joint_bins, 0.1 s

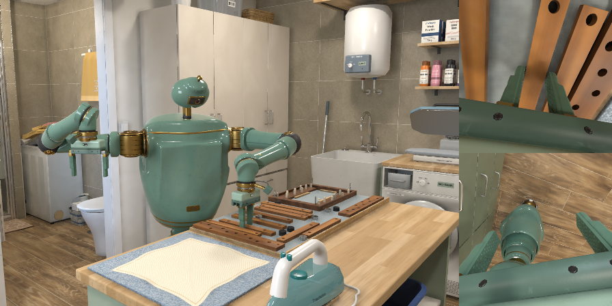R joints 99 102 -59 133 -126 146 -173, 268 -421 212, 0 0 -100, -50 -87 0, 110. L joints 101 24 -102 93 120 -94 124, 507 93 32, 0 0 -100, 47 -88 0, 31. Torso joints 290. Base. Camera 1829 -498 497, -92 37 -14, 37 93 0

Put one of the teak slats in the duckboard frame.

128 128 128 128 128 128 128 255 128 128 128 128 128 128 128 0 128 128 128 128
